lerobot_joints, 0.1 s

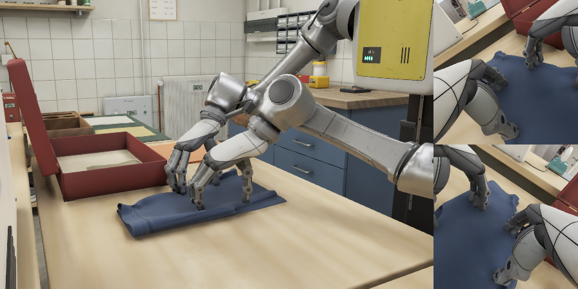R joints 32 31 -52 115 19 -74 59, 588 -50 19, -2 17 -98, 97 24 3, 79, tips 11 3 133, 25 99 135, 6 99 135, -11 99 131. L joints 31 30 -52 118 14 -81 67, 580 59 26, 1 -18 -98, -99 10 -3, 79, tips 11 -3 134, 25 -98 135, 6 -98 136, -12 -99 131. Torso joints 713. Base. Camera 867 746 311, -36 -90 -23, -93 37 -1
{"right_j1.pos": 32.2, "right_j2.pos": 31.5, "right_j3.pos": -52.0, "right_j4.pos": 115.3, "right_j5.pos": 19.3, "right_j6.pos": -74.2, "right_j7.pos": 58.7, "right_grip.pos": 76, "right_thumb_x.pos": 10.9, "right_thumb_y.pos": 3.4, "right_thumb_z.pos": 133.3, "right_index_x.pos": 24.9, "right_index_y.pos": 98.7, "right_index_z.pos": 135.5, "right_middle_x.pos": 6.1, "right_middle_y.pos": 98.8, "right_middle_z.pos": 135.0, "right_ring_x.pos": -11.3, "right_ring_y.pos": 99.3, "right_ring_z.pos": 131.4, "left_j1.pos": 30.8, "left_j2.pos": 30.5, "left_j3.pos": -52.2, "left_j4.pos": 117.8, "left_j5.pos": 13.6, "left_j6.pos": -80.7, "left_j7.pos": 66.7, "left_grip.pos": 76, "left_thumb_x.pos": 10.8, "left_thumb_y.pos": -3.1, "left_thumb_z.pos": 134.2, "left_index_x.pos": 25.0, "left_index_y.pos": -98.4, "left_index_z.pos": 135.3, "left_middle_x.pos": 6.4, "left_middle_y.pos": -98.1, "left_middle_z.pos": 135.5, "left_ring_x.pos": -11.8, "left_ring_y.pos": -99.3, "left_ring_z.pos": 131.5, "t1.pos": 712.6, "forward.pos": 0.0, "left.pos": 0.0, "turn_left.pos": 0.0}

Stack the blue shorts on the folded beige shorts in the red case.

{"right_j1.pos": 31.9, "right_j2.pos": 31.5, "right_j3.pos": -52.1, "right_j4.pos": 115.2, "right_j5.pos": 18.9, "right_j6.pos": -73.8, "right_j7.pos": 58.7, "right_grip.pos": 77, "right_thumb_x.pos": 10.9, "right_thumb_y.pos": 2.7, "right_thumb_z.pos": 133.1, "right_index_x.pos": 24.8, "right_index_y.pos": 98.2, "right_index_z.pos": 135.5, "right_middle_x.pos": 5.8, "right_middle_y.pos": 98.8, "right_middle_z.pos": 135.2, "right_ring_x.pos": -11.3, "right_ring_y.pos": 98.9, "right_ring_z.pos": 131.4, "left_j1.pos": 30.7, "left_j2.pos": 30.4, "left_j3.pos": -52.3, "left_j4.pos": 117.6, "left_j5.pos": 13.4, "left_j6.pos": -80.5, "left_j7.pos": 66.7, "left_grip.pos": 76, "left_thumb_x.pos": 11.0, "left_thumb_y.pos": -3.7, "left_thumb_z.pos": 134.2, "left_index_x.pos": 25.0, "left_index_y.pos": -98.0, "left_index_z.pos": 135.2, "left_middle_x.pos": 6.3, "left_middle_y.pos": -98.0, "left_middle_z.pos": 135.6, "left_ring_x.pos": -11.7, "left_ring_y.pos": -98.7, "left_ring_z.pos": 131.4, "t1.pos": 712.4, "forward.pos": 0.0, "left.pos": 0.0, "turn_left.pos": 0.0}
